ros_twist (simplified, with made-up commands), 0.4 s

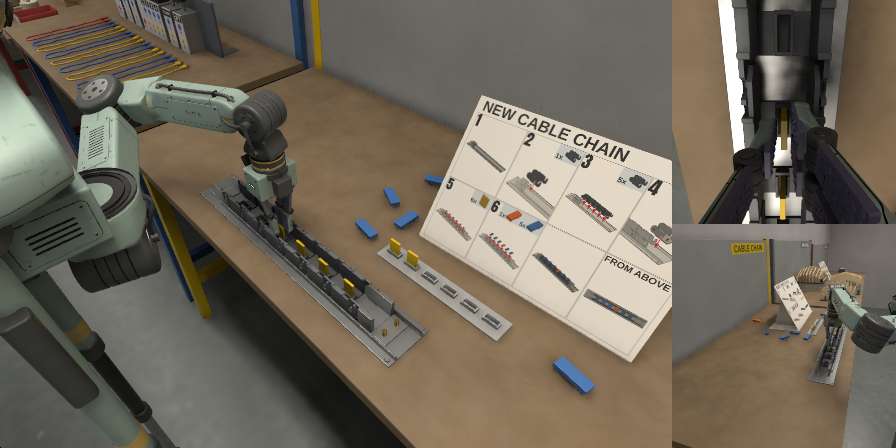R 517 -1 48, 1 0 -100, 100 0 1, 11. Base. Camera 182 -585 643, 47 57 -67, 75 -67 -4

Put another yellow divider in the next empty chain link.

twist: {linear: {x: 0.011, y: -0.016, z: 0.049}, angular: {x: 0.00, y: 0.00, z: 0.00}}
gripper: {position: 0.011}
cmd_vel: {linear: {x: 0.000, y: 0.000}, angular: {z: 0.000}}
